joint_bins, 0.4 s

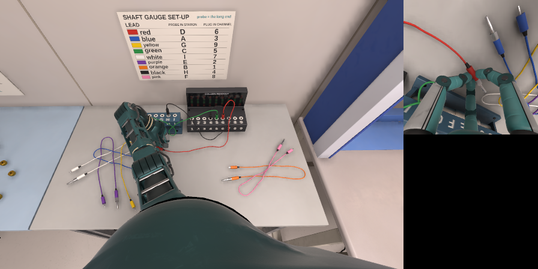R joints -18 42 49 -38 -105 -74, 569 89 900, 0 0 -100, 7 100 0, 5, tips 0 -6 151, 17 10 151, -5 3 151. Torso joints 752. Base. Camera 100 -14 1635, 55 -11 -83, -20 -98 0

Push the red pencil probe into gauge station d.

130 144 90 136 135 157 32 128 128 128 128 128 128 128 128 128 128 128 128 128
